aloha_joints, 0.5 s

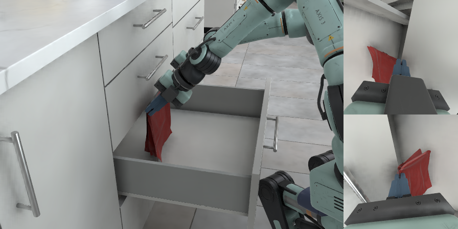R joints -23 71 26 43 -45 31 -94, 557 245 569, 43 54 -72, -51 -51 -69, 3. L joints -48 51 -77 111 -10 -2 149, 442 360 568, 44 54 -72, 51 51 70, 3. Torso joints 32. Camera -431 761 1075, 77 -41 -48, -49 -87 -3
[-0.836, 0.898, -1.348, 1.929, -0.180, -0.032, 2.595, 0.03, -0.405, 1.239, 0.445, 0.747, -0.779, 0.534, -1.644, 0.03, 0.032]

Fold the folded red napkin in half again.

[-0.802, 0.948, -1.347, 1.908, -0.155, -0.066, 2.610, 0.01, -0.407, 1.294, 0.469, 0.671, -0.775, 0.513, -1.692, 0.01, 0.032]
